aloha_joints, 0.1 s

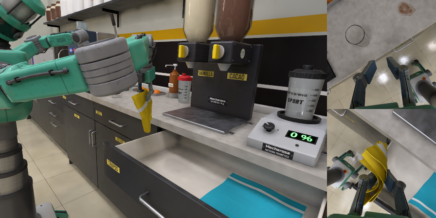R joints 115 65 82 114 -77 -80 22, 483 -325 1029, 25 23 -94, 48 -88 -8, 4. L joints 127 50 77 112 -82 -77 46, 519 244 1100, 44 -13 -89, -27 -96 0, 26. Torso joints 245. Base. Camera 21 -980 1188, 63 74 -25, 77 -64 4
[2.213, 0.871, 1.345, 1.947, -1.430, -1.337, 0.803, 0.22, 2.011, 1.128, 1.440, 1.981, -1.338, -1.398, 0.381, 0.03, 0.245, 0.000, 0.000, 0.000]

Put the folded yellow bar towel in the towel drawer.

[2.212, 0.871, 1.344, 1.946, -1.431, -1.338, 0.804, 0.22, 1.949, 1.207, 1.443, 1.925, -1.271, -1.400, 0.357, 0.00, 0.245, 0.000, 0.000, 0.000]
